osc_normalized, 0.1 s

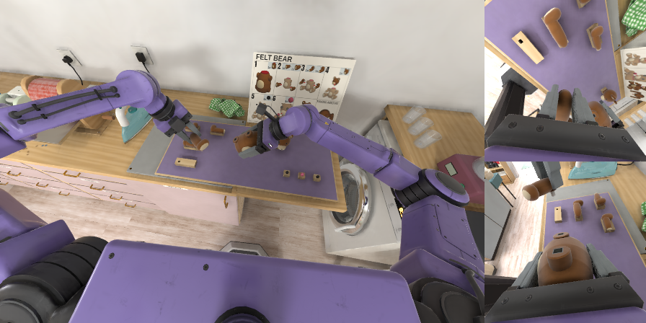R 480 34 148, 0 76 -65, 100 0 0, 79. L 474 213 181, 13 -35 -93, 64 -68 35, 28. Base. Head 6 58. Camera 118 7 617, 53 5 -85, 10 -99 0

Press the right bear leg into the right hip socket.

[0.000, 0.000, 0.000, 0.000, 0.000, 0.000, -0.47, 0.016, -0.123, 0.067, -0.087, -0.079, -0.226, 1.00, 0.000, 0.000, 0.000, 0.000, 0.000]
